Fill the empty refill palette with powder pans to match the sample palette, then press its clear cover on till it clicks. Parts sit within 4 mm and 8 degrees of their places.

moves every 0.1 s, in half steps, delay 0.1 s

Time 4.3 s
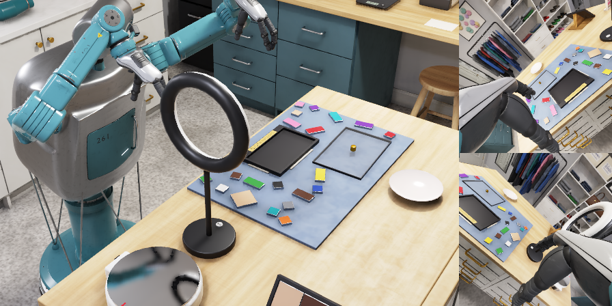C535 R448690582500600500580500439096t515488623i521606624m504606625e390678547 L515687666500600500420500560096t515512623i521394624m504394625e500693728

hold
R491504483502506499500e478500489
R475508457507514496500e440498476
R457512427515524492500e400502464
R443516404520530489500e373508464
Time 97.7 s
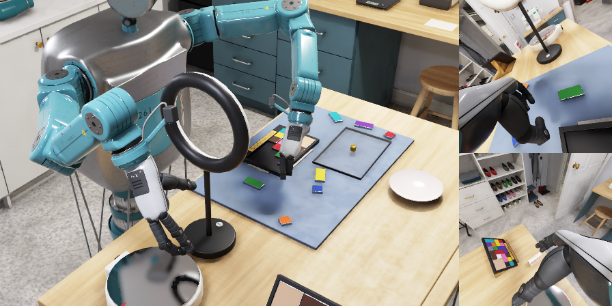C535 R479672452556575534495544410096t515488623i521606624m504606625e413669501 L533741570493600501512500599020t517478606i517429607m506456574e541662655

L495506369498452491500e459502377
L496516382498454491500e454512388
L497524405498456491500e460530411
L499524439500468494500e473534444
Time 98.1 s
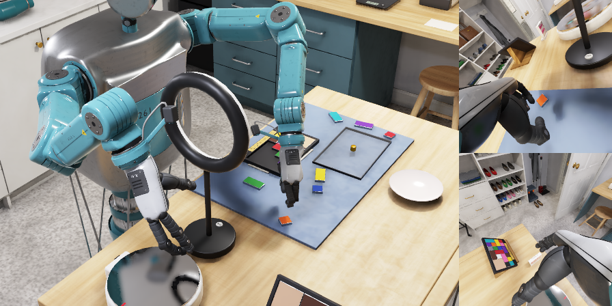C535 R479672452556575534495544410096t515488623i521606624m504606625e413668501 L532743547497600500483499599020t517478606i517429607m506456574e534663636

L500516473499484496500e490530476
L502508494
hold
hold
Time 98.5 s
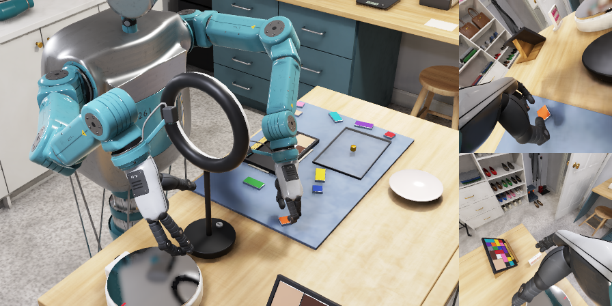C535 R479672452556575534495544410096t515488623i521606624m504606625e413668501 L532746539500600500469500595020t517478606i517429607m506456574e531669629

hold
L502514501
L502524501e504526501
L500526500e504530501
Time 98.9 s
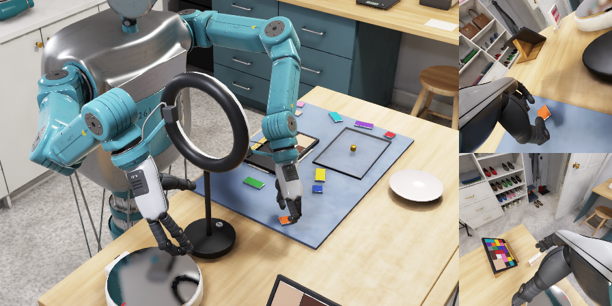C535 R479671452556575534495544410096t515488623i521606624m504606625e413668501 L532748539500600500469500595020t517478606i517429607m506456574e531671629

L500518500t500497500i500503500e504526501
L499510498t501495500i501505500e500512500
L499506498
Li500505500
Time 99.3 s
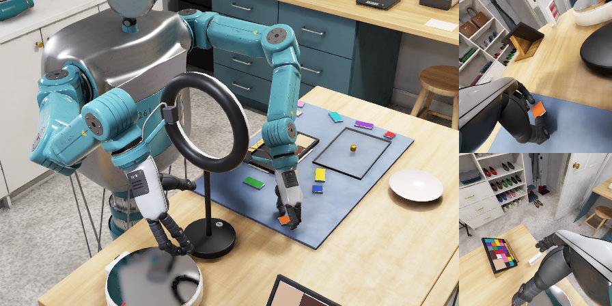C535 R479672452556575534495544410096t515488623i521606624m504606625e413668501 L532751539500600500469500595016t517475606i517432607m506456574e532675629

Lt500498500i500505500
Lt500498500i500505500
Lt499501499i500501499
Lt500499498i501503498m500500498
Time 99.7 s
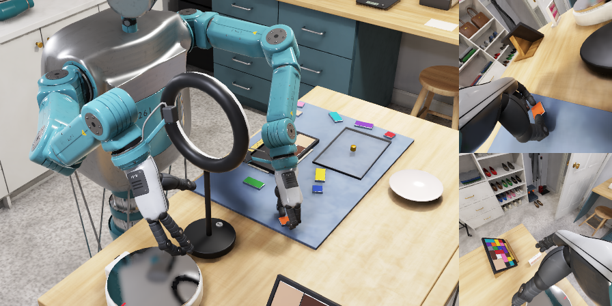C535 R479672452556575534495544410096t515488623i521606624m504606625e413668501 L532751539500600500469500595013t517473607i517435608m506456574e532675629

L499496502t500496498i501504497m500500497
L500488500m500500497
L502472513499508502500t500494498i501506498m500500497
L503456538499524504500m500500497
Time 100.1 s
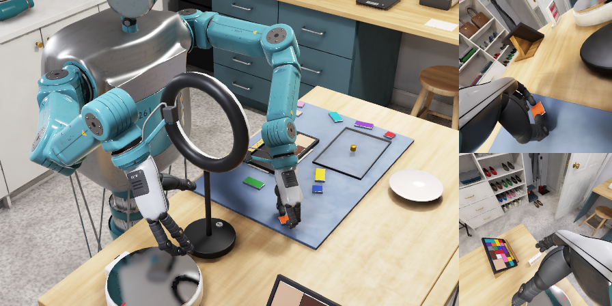C535 R479672452556575534495544410096t515488623i521606624m504606625e413668501 L532750539500600500469500595013t517473607i518435607m506456571e532673631

L500454571499536504500m500500497
L494470596500544506500m500500497
L490486612500548506500
L490494618500548506500i501507497m500500497
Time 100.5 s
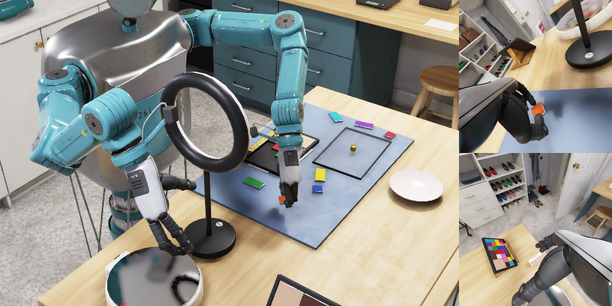C535 R479672452556575534495544410096t515488623i521606624m504606625e413668501 L532742552498600500491500600012t517473607i518435608m506456568e539670644

L492498619502548507500
L494500617504548507500m500500497
L494502617504550507500e504526597
L493506621504550507500e497524593
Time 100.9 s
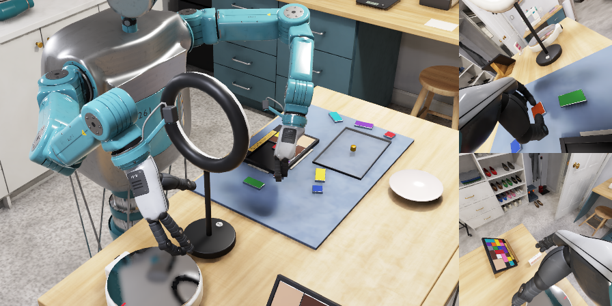C535 R479672452556575534495544410096t515488623i521606624m504606625e413668501 L530741580494600502529500596012t517473607i518435608m506456565e544676673

L494514611504546507500m500499498e493524573
L494522590504542507500
L495522559503532505500
L496516526503516503500
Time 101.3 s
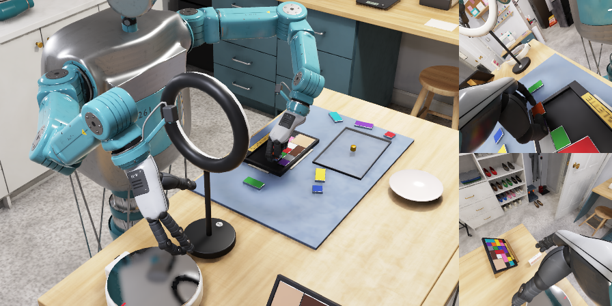C535 R479671452556575534495544410096t515488623i521606624m504606625e413668501 L529744599491599505555500583013t517473607i518435608m506455563e543679684

L498508506
hold
hold
hold
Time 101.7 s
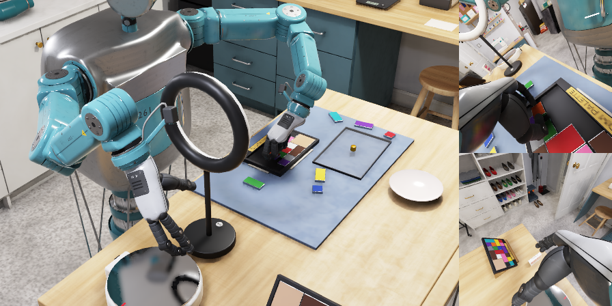C535 R479672452556575534495544410096t515488623i521606624m504606625e413668501 L528746603490599507561500579013t517473607i518435608m506455562e543681685

L500510500497498497500
L502518501495496496500
L505516504
L510510503498498499500t500497499i500506498
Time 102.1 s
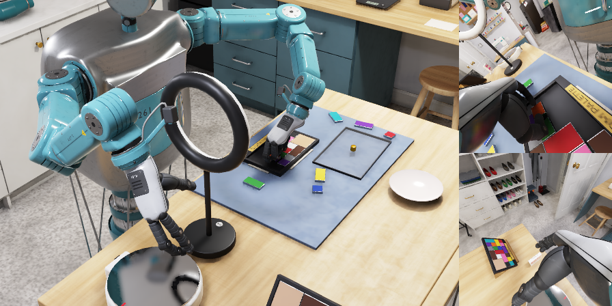C535 R479672452556575534495544410096t515488623i521606624m504606625e413668501 L529748603492600505560501580013t517473607i518435608m506455562e542682686

L508506500t500499499i500502499
Lt500501500i500499500
Li500498500
Lt499503500i500497500
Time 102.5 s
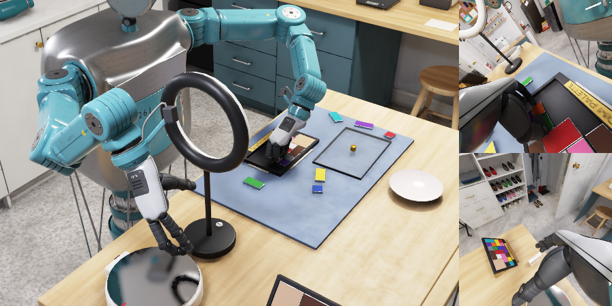C535 R479672452556575534495544410096t515488623i521606624m504606625e413668501 L530749603492600504559501581013t518473607i517434608m506455562e542683686

Lt500502500m500501503
Lt500501500m500502507
Lm500501509
L500494500m500501507
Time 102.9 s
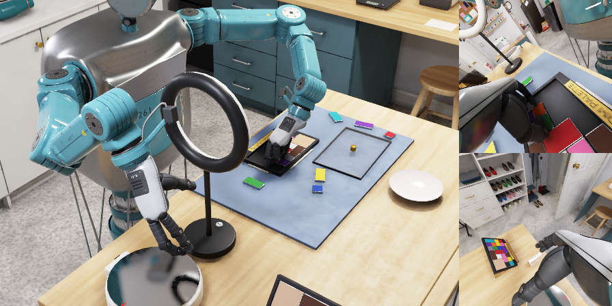C535 R479672452556575534495544410096t515488623i521606624m504606625e413668501 L530749603492600504559501581016t517475607i517432608m506457568e542683686

L500484500m500500505
L509470511500506500500t499503500i499497500m500500503
L526462531499514498500
L549466554499522498500
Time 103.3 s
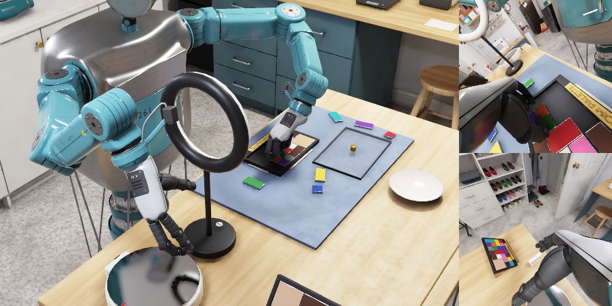C535 R479672452556575534495544410096t515488623i521606624m504606625e413668501 L532744606493600504563501578019t517477607i517430608m506457573e542681689

L568480574499526498500e492490533
L575492585499528498500e490494533
L577498585499528498500m500500501e493500523
L575502585499528498500e496502513
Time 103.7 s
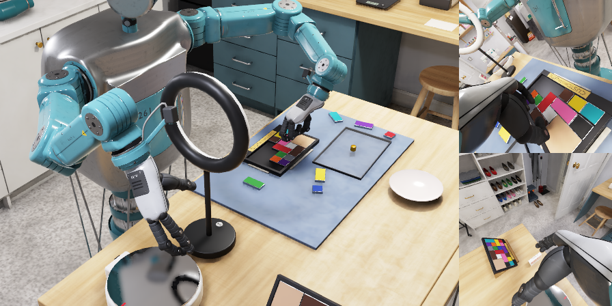C535 R479671452556575534495544410096t515488623i521606624m504606625e413668501 L547741622496600503577501564020t516478607i517429608m506457574e540680695

L576504587499528498500e498502508
L576504587499528498500e499502502
L575504591499528498500e501502496
L577506592499530498500
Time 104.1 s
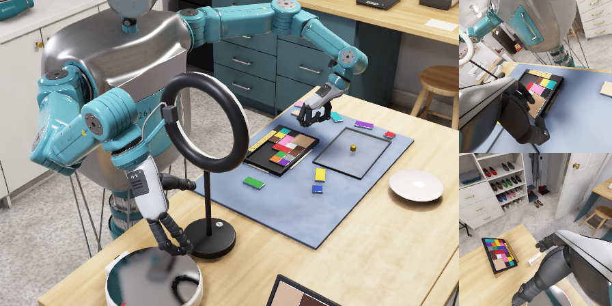C535 R479672452556575534495544410096t515488623i521606624m504606625e413668501 L561741638497600502587501550020t516478607i517429608m506457574e539680697

L581506593499530496500
L574512582499528496500
L557524567499524498500
L537528542501518498500
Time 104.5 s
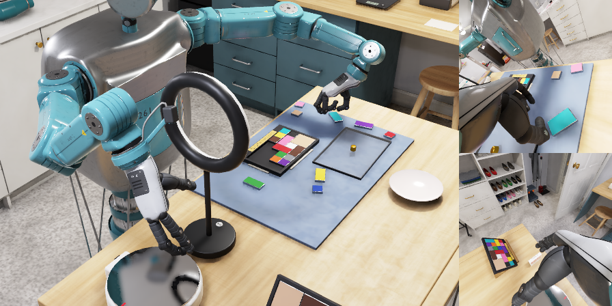C535 R479672452556575534495544410096t515488623i521606624m504606625e413668501 L578744658499600499596501529020t516478607i517429608m506457575e541683690

L517520522502510499500
hold
L501502502
hold
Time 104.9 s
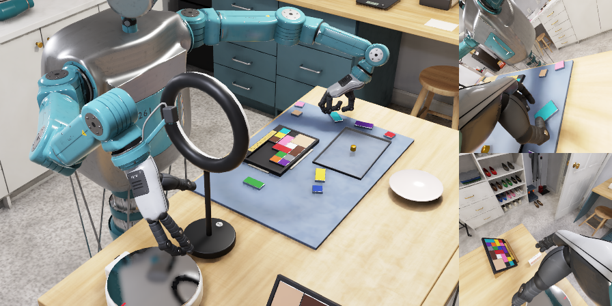C535 R479672452556575534495544410096t515488623i521606624m504606625e413668501 L580746661499600500597501525020t516478607i517429608m506457575e542684687

hold
hold
L499512502
L499522502
L501524502
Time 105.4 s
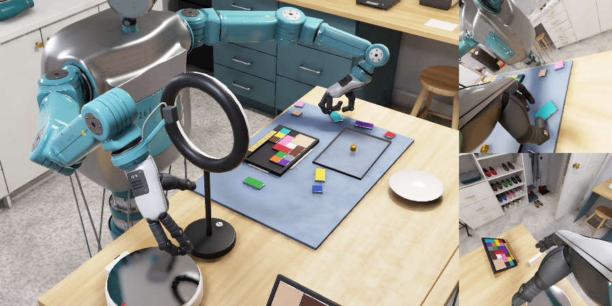C535 R479672452556575534495544410096t515488623i521606624m504606625e413668501 L580747661500600500597500525020t516478607i517429608m506457575e542685687

L501516502t501497500i501503500
L499510502t501495500i501506500
hold
L500502500i500506500
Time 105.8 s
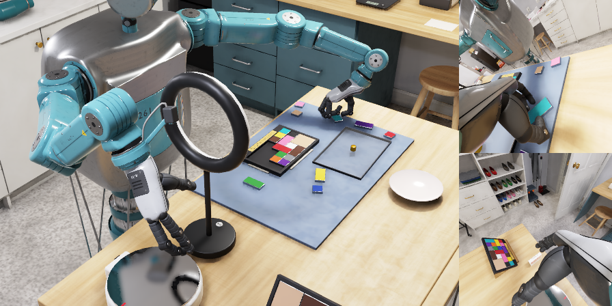C535 R479672452556575534495544410096t515488623i521606624m504606625e413668501 L580751661500600500597500525015t517475607i517432608m506457575e542687686

Lt500498500i500506500
Lt500500499i500503500
Lt500501499i501502498m500500499
Lt500498498i501503497m500500497
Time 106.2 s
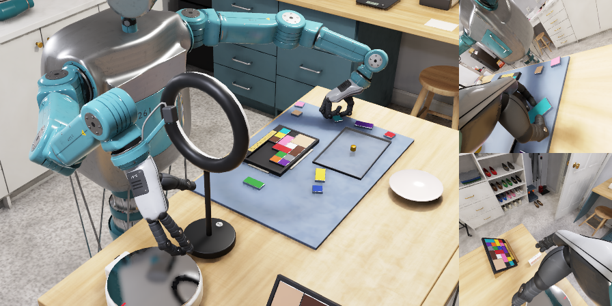C535 R479672452556575534495544410096t515488623i521606624m504606625e413668501 L580751661500600500597500525013t517474607i518436608m506457574e542687686

Lt500495498i501505497
L500498500m500500497
L501490502t500495498i501507498m500500497
L498480499500498500500m500500497
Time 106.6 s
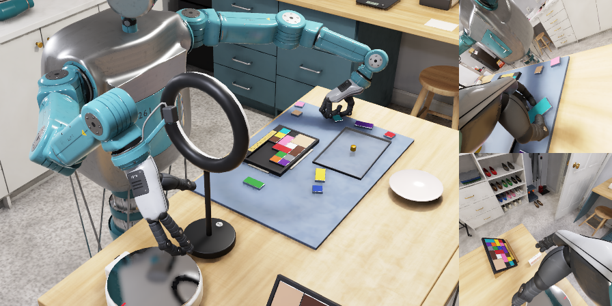C535 R479672452556575534495544410096t515488623i521606624m504606625e413668501 L580751661500600500597500525012t518473607i518435608m507457571e542687686

L483464480502490499500m500500497e495472532
L463452456507482498500m500500497e491464543
L439462425509476498500e490472541
L422480404509474498500m500500497e492486527
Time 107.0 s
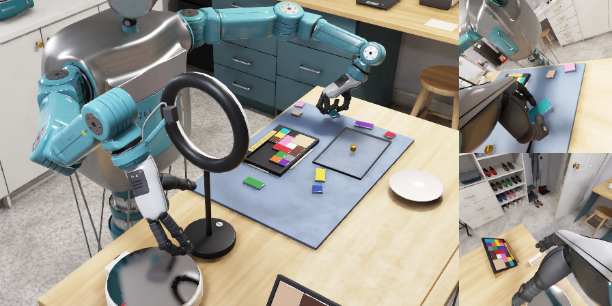C535 R479671452556575534495544410096t515488623i521606624m504606625e413668501 L573742653501600504593497536012t518473607i518435609m507457567e541681693

L416494398509472498500e496492513
L416498398508470500500e501496498
L418500396508470500500m500499498e505498483
L419498394508472500500e510496467
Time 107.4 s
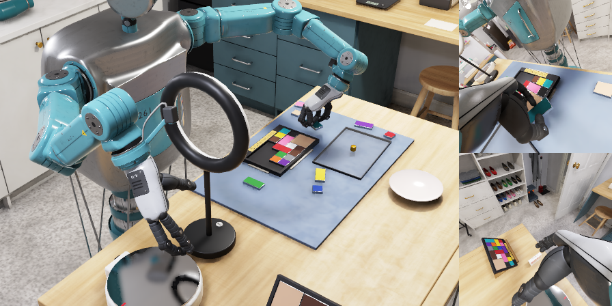C535 R479671452556575534495544410096t515488623i521606624m504606625e413668501 L556741632501599512584493554012t518473607i518435609m507456565e541679693

L417498394508472502500e513494456
L417498394508472502500e513496448
L419498394508472502500e512494439
L422500397508472502500e510492432
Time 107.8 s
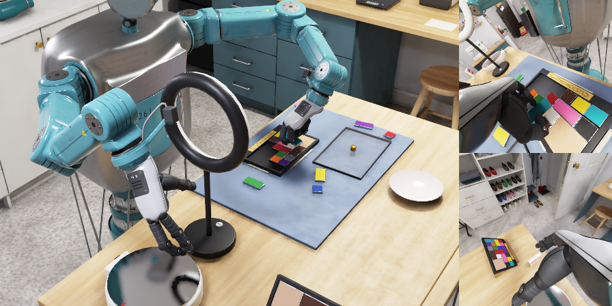C535 R479672452556575534495544410096t515488623i521606624m504606625e413669501 L538741610497598519572489569012t518473607i518435609m507456563e543678682

L432516413508474502500e506500431
L449530435506478502500e503508447
L471526464503486503500
L489516488
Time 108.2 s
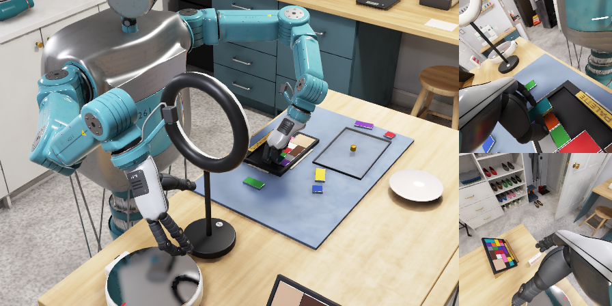C535 R479672452556575534495544410096t515488623i521606624m504606625e413669501 L527745596492597523561486578012t518473607i518435609m507456563e544678671

hold
L502502501498500499500
hold
hold
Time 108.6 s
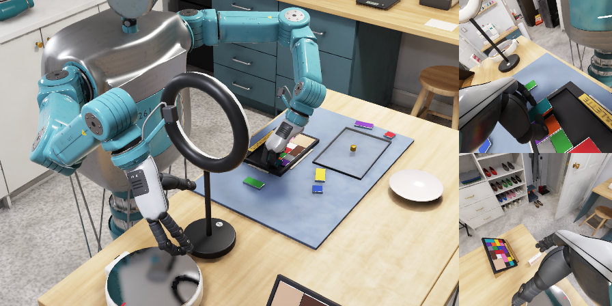C535 R479672452556575534495544410096t515488623i521606624m504606625e413669501 L527746596492597523561487578012t518473607i518435609m507456563e544679671

hold
L500508500493502494500
L501514498489502488500
L500514500493502489500
L501508498
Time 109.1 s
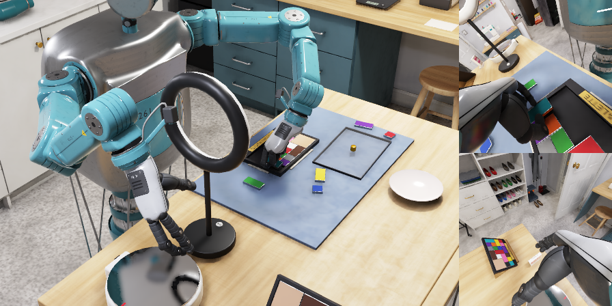C535 R479672452556575534495544410096t515488623i521606624m504606625e413669501 L527747596497598518561488579012t518473607i518435609m507456563e544679673

L504502495
L505500491498500501500
L504502495486500511500
L502504501478500517500t500497499i501506498m500499499
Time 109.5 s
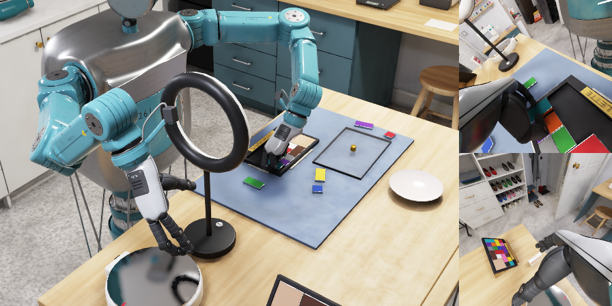C535 R479672452556575534495544410096t515488623i521606624m504606625e413669501 L528748595497599516561489578012t518473607i518435609m507456563e544681673

L501506502484500512500t499499499i500502499m500500499
L501506502494500505500t500501500i500499500m500501500
L500502500i500498500m500501501
Lt500503500i500497500
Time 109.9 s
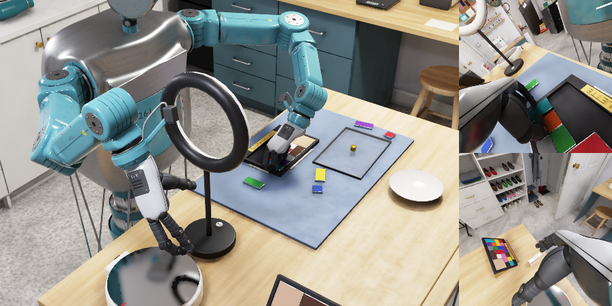C535 R479672452556575534495544410096t515488623i521606624m504606625e413669501 L528749595490599507561501579013t518473607i518435609m507456563e544684677

Li500497500
Lt500501500i500497500
hold
L500494500
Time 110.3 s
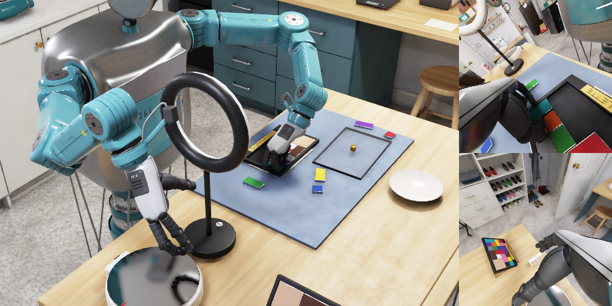C535 R479672452556575534495544410096t515488623i521606624m504606625e413669501 L528749595490599507561501579017t518476607i518432608m507456564e544684677

L498484499i499499500
L509474490498492499500t499503500i499496500m500500503
L530468476497480497500i499497499m500500506e501476496
L555470456496468493500m500500506
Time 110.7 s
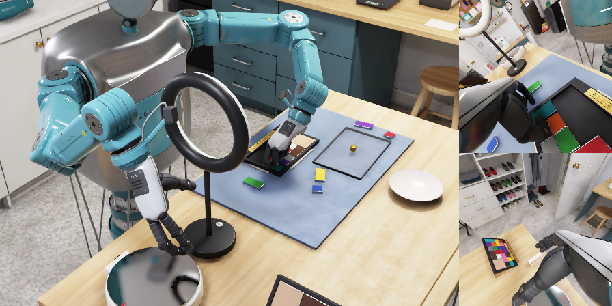C535 R479672452556575534495544410096t515488623i521606624m504606625e413668501 L531744592490599505556501583020t517477607i517429608m507456566e544682677

L572480440497462491500m500500506
L581492430497458491500t500500499m500500505
L583500425497458491500e500492444
L574510432497460491500e498494443
